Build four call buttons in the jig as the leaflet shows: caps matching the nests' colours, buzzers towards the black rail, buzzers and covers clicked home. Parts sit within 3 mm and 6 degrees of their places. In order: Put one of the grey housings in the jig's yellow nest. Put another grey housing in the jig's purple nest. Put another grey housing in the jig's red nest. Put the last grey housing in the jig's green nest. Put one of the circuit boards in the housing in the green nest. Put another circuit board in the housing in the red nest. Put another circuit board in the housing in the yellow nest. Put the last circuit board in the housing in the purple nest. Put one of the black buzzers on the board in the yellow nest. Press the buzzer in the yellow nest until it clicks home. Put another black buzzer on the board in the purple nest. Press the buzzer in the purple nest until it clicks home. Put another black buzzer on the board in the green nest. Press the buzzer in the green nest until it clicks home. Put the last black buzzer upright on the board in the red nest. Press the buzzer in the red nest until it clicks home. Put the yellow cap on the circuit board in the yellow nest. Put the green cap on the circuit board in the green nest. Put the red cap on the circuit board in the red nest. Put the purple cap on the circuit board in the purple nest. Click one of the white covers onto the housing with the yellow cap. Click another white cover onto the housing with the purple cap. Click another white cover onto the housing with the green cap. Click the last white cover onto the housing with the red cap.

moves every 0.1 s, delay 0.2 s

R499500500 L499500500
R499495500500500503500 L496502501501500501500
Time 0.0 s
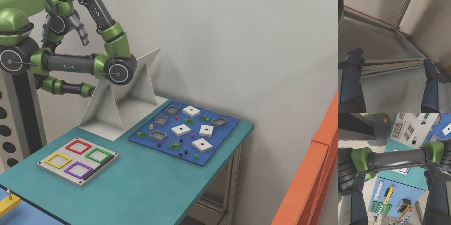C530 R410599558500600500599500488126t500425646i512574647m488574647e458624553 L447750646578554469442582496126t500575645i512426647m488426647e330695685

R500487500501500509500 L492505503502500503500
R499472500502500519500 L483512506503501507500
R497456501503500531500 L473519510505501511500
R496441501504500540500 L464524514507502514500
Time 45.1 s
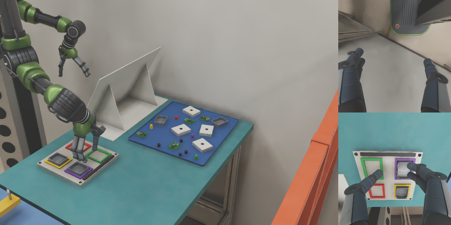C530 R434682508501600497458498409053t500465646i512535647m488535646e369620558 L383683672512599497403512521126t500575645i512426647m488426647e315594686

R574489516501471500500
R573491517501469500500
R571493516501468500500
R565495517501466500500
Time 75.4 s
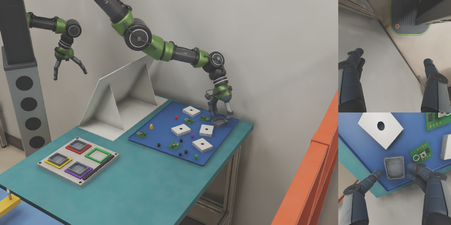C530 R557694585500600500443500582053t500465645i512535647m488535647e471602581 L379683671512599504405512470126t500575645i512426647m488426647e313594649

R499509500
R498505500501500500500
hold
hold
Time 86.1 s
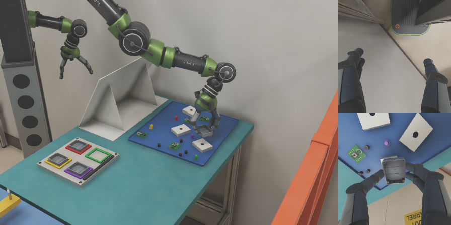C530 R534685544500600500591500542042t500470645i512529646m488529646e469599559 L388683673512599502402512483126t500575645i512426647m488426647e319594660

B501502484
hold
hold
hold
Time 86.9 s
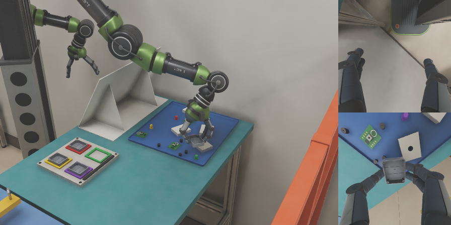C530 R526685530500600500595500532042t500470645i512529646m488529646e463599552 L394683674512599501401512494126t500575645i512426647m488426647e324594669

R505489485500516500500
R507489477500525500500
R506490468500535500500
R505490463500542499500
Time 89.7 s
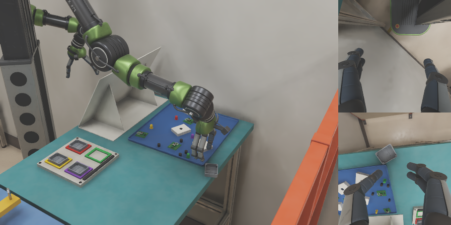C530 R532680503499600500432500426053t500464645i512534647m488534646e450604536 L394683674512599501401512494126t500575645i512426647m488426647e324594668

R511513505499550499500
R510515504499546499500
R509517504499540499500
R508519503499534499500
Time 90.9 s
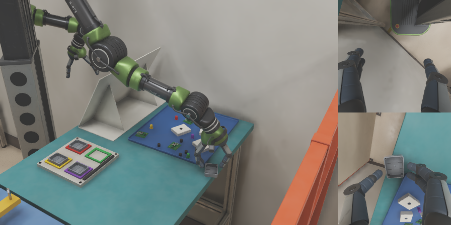C530 R539694506500600500401500515053t500464645i512534647m488534646e449607543 L394683674512599501401512494126t500575645i512426647m488426647e324594668

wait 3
R499507501
R498513501
R498515501
R499512500
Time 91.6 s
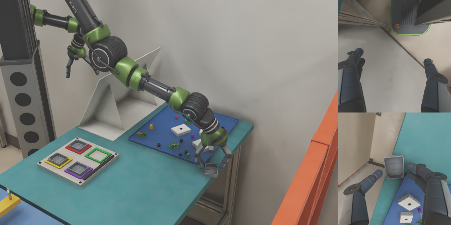C530 R539696506500600500401500515053t500464645i512534647m488534646e449606543 L394683674512599501401512494126t500575645i512426647m488426647e324594668

hold
hold
hold
hold
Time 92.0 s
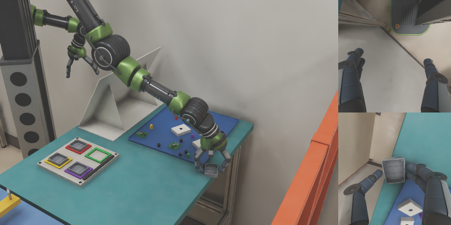C530 R539700506500600500401500515053t500464645i512534647m488534646e452605542 L394683674512599501401512494126t500575645i512426647m488426647e324594668

Rt500504500i500496500m500496500
Rt500505500i500495500m500495500
Rt500505500i500495500
Rt500505500i500495500m500495500
Ri500498500m500498500
Rt500506498i500496499m500496499
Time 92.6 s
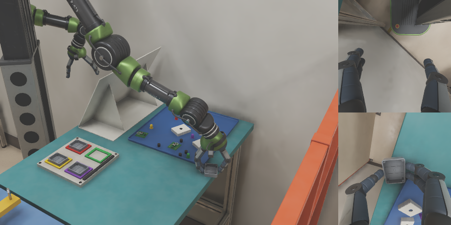C530 R538700506500600500401500515045t500468645i512531647m488531647e452605542 L394683674512599501401512494126t500575645i512426647m488426647e324594668

Rt500508498i500494499m500494499
hold
Rt500508498i500492498m500492498
hold
R499498501
R499496501i500493499m500493499
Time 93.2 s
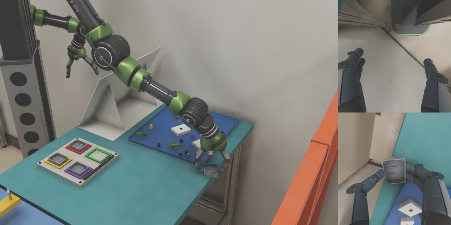C530 R538700506500600500401500515042t500471645i512530647m488530646e452605542 L394683674512599501401512494126t500575645i512426647m488426647e324594668

R498493500
R497487500
R494482499500498500500
R484479496500495500500
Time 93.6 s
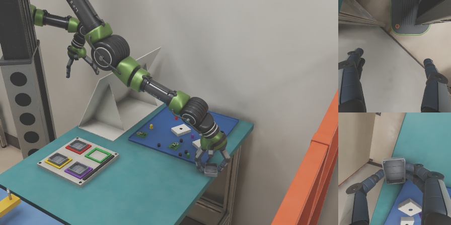C530 R538699506500600500401500515042t500471645i512529646m488529646e451605542 L394683674512599501401512494126t500575645i512426647m488426647e324594668

R472480493500491500500
R461482490500488500500
R454485489500485500500
R450488489500484500500
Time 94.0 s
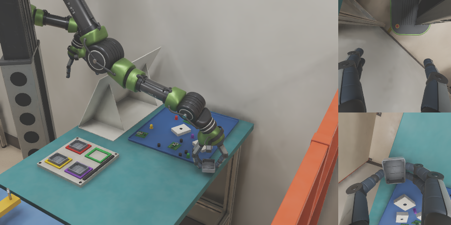C530 R534693505500600500401500510042t500470645i512529647m488529646e444609544 L394683674512599501401512494126t500575645i512426647m488426647e324594668

R449491489501483500500
R448493491501483500500
R448494492501483500500
R448495494500483500500
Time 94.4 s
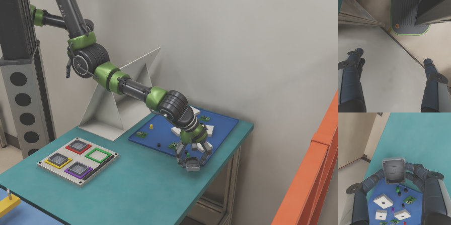C530 R519689501500600500400500493042t500470645i512529647m488529646e431615547 L394683674512599501401512494126t500575645i512426647m488426647e324594668

R448496495500483501500
R448497498500483501500
R448497500500483501500
R448498502500483500500
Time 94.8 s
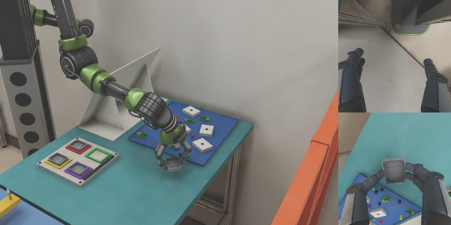C530 R502687499501600500404501473042t500470645i512529647m488529646e421618551 L394683674512599501401512494126t500575645i512426647m488426647e324594668

R449498504500483500500
R449500507500483501500
R449500510500483501500
R449501514501483501500
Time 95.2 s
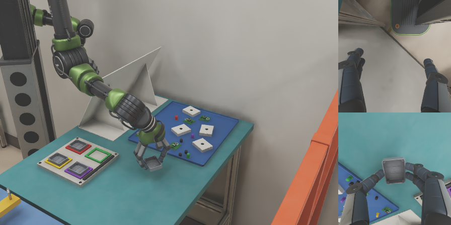C530 R483686499501600500412501453042t500470645i512529647m488529646e411619558 L394683674512599501401512494126t500575645i512426647m488426647e324594668

R449501516501483501500
R450502520500483501500
R451502522500484501500
R452503526500485501500
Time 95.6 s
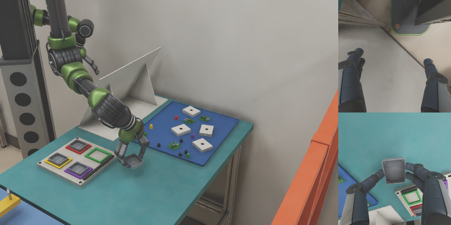C530 R468687503501600500421501438042t500470645i512529647m488529646e406620563 L394683674512599501401512494126t500575645i512426647m488426647e324594669

R454504527500486501500
R457505528500487501500
R462506528500488501500
R467506526500490501500
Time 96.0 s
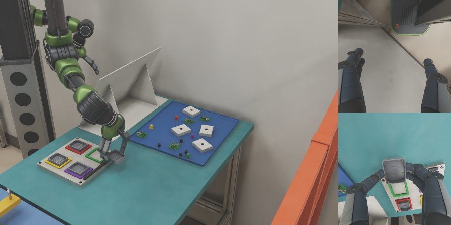C530 R452688511500600500433500425042t500470645i512529647m488529646e401619574 L394683674512599501401512494126t500575645i512426647m488426647e324594669

R472507524501492500500
R477507520501495500500
R482508517500496500500
R488508512500498501500
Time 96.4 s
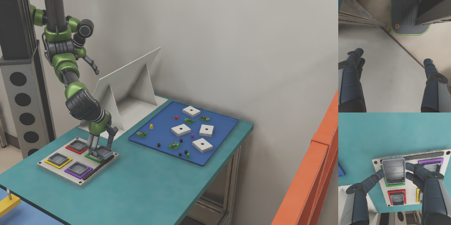C530 R440690520500600500443500418042t500470645i512529647m488529646e398617584 L394683674512599501401512494126t500575645i512426647m488426647e324594669

R492507508
R496505504
hold
hold
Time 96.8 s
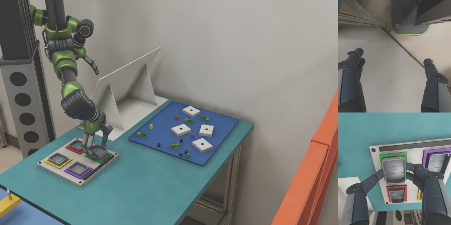C530 R435692525500600500446500416042t500470645i512529647m488529646e397616588 L394683674512599501401512494126t500575645i512426647m488426647e324594668

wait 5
R501500500
R502501500
hold
hold
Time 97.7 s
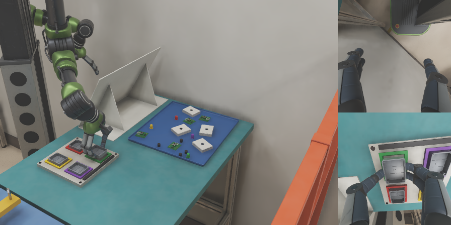C530 R435693525500600500446500416042t500470645i512529647m488529646e397616589 L394683674512599501401512494126t500575645i512426647m488426647e324594668

hold
R500501500499500500500
R501502500
R501502500498500500500
R501502500499500500500
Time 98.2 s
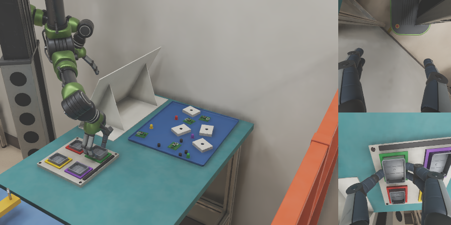C530 R435693525500600500446500416042t500470645i512529647m488529646e397616588 L394683674512599501401512494126t500575645i512426647m488426647e324594668

R500503500
R500505500
hold
hold
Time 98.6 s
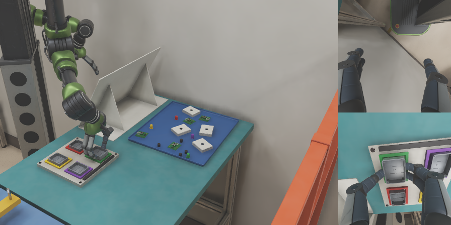C530 R435694525500600499446499416042t500470645i512529647m488529646e396616589 L394683674512599501401512494126t500575645i512426647m488426647e324594668

hold
Rt500506499i500494499m500495499
Rt500502500i500498500m500498500
Rt500499500i500501500m500501500
Rt500498500i500502500m500502500
Rt500497500i500504500m500504500
Rt500497500i500504500m500504500
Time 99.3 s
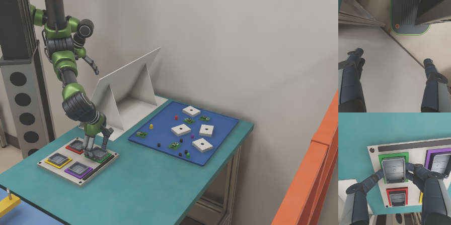C530 R435695525500600498446499416044t500469645i512530647m488530646e396616589 L394683674512599501401512494126t500575645i512426647m488426647e324594668

R500500500i500504500m500504500
Ri500504500m500504500
hold
Rt500499500
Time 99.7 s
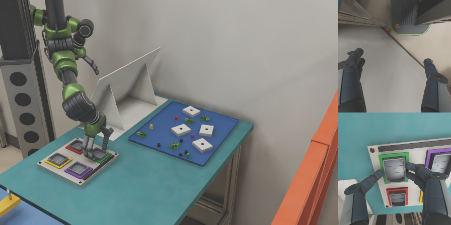C530 R435695525500600498446499416050t500466645i512533646m488533646e396616589 L394683674512599501401512494126t500575645i512426647m488426647e324594668

hold
R500498500t500499500i500500501m500500501
R500496500
R500490500i500499500m500499500
R500486501
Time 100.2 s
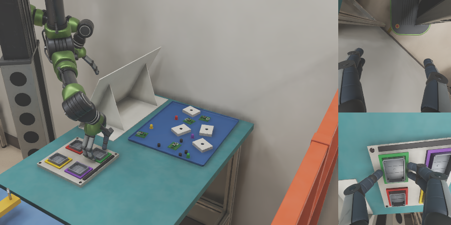C530 R435695525500600499446499416053t500465645i512535647m488535647e396616588 L394683674512599501401512494126t500575645i512426647m488426647e324594668

R500488501
hold
R501497500t500499500
hold
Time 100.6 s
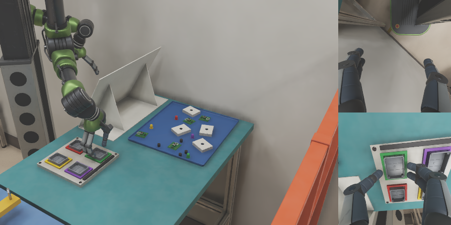C530 R435691525500600499446499416052t500465645i512534647m488534647e396616589 L394683674512599501401512494126t500575645i512426647m488426647e324594668

hold
hold
R504497494t500508500i500492500m500492500
R508494488t500512500i500488500m500488500
R519491475t500511500i500488500m500488500
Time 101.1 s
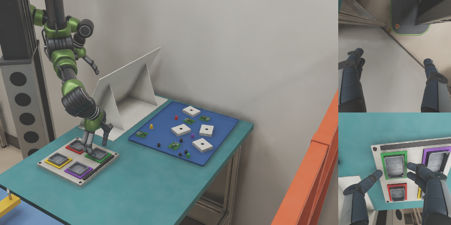C530 R436691525500600499446499416053t500464645i512534647m488534647e396616589 L394683674512599501401512494126t500575645i512426647m488426647e324594668

R529490465t500511500i500488500m500488500
R543490455500498500500t500503500i500499500m500499500
R554491451500495500500t500504499i500497499m500497499
R563492455500490500500t500502500i500496500m500497500
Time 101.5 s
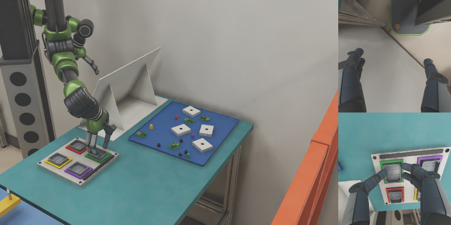C530 R440688519500600498446499416028t500477645i512522647m488522647e398618583 L394683674512599501401512494126t500575645i512426647m488426647e324594668

R569493463500484500500t500504500m500495500
R571494476500478500500t500503501
R571495487500473500500t500504501i500497500m500497500
R570496499499471500500t500502499i500497499
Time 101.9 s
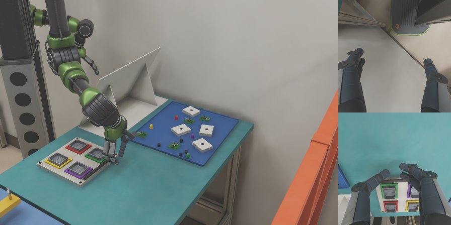C530 R459686503499600499454498411020t500481645i512518647m488518646e407620562 L394683674512599501401512494126t500575645i512426647m488426647e324594668

R568497508498469499500t500502500i500499500
R565497519497468498500m500499500
R562497526497467497500
R558498534496467497500
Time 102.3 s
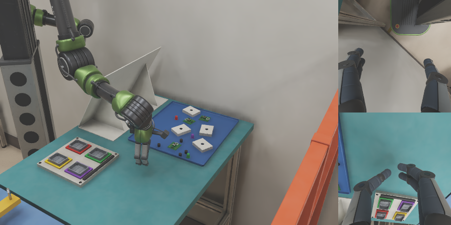C530 R483685500499600497484497401014t500484645i512515646m488515646e422617547 L394683674512599501401512494126t500575645i512426647m488426647e324594668

R554499539496466497500
R549500544496466497500
R545500547496465497500
R541500550496465497500
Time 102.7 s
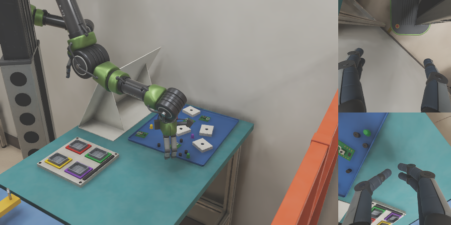C530 R503685510503600494522493403014t500484645i512515647m488515646e435613544 L394683674512599501401512494126t500575645i512426647m488426647e324594668

R537500553496464498500
R533500555496464498500
R528501557497463499500
R523502558497463500500
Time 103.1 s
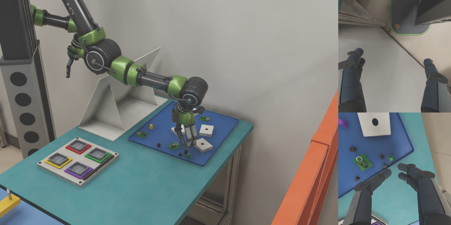C530 R519685528510599491562487423014t500484645i512515647m488515646e447609550 L394683674512599501401512494126t500575645i512426647m488426647e324594669

R520502559497462501500
R515502560498462503500
R511502561498462505500
R506503561498463509500
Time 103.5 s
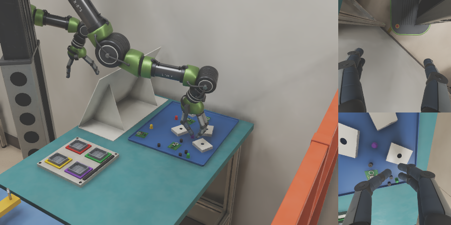C530 R528686547513599492589485456014t500484645i512515647m488515646e455606557 L394683674512599501401512494126t500575645i512426647m488426647e324594669

R502504560498464511500
R497505557498465509500
R493505553499467505500
R489506547499471502500
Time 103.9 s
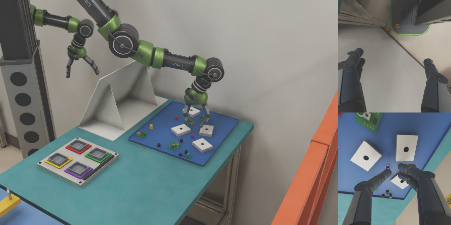C530 R530687564508600494599492492014t500484645i512515647m488515646e463601565 L394683674512599501401512494126t500575645i512426647m488426647e324594669

R487506541500475501500
R487508533500479500500
R489508525500483500500
R493508517500488499500
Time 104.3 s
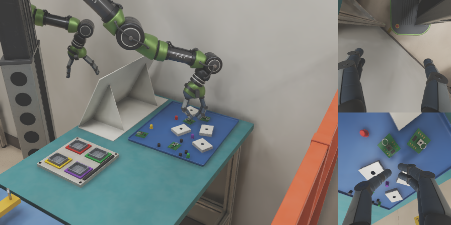C530 R528689581504600495596497527014t500484645i512515647m488515646e464599574 L394683674512599501401512494126t500575645i512426647m488426647e324594669

R495508511500493500500
hold
hold
hold
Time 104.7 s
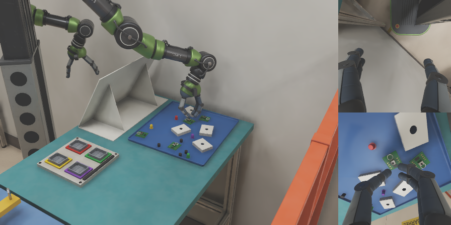C530 R525692588505600496590497543014t500484645i512515647m488515646e463599578 L394683674512599501401512494126t500575645i512426647m488426647e324594669

hold
hold
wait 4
R498499500
hold
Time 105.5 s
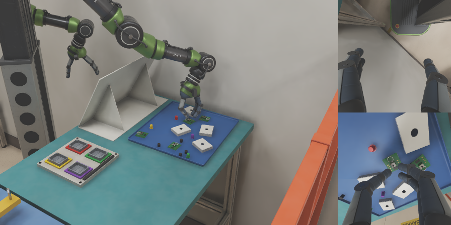C530 R525693589505600496590497543014t500484645i512515647m488515646e463599579 L394683674512599501401512494126t500575645i512426647m488426647e324594668

hold
hold
hold
R499508499
R499516499
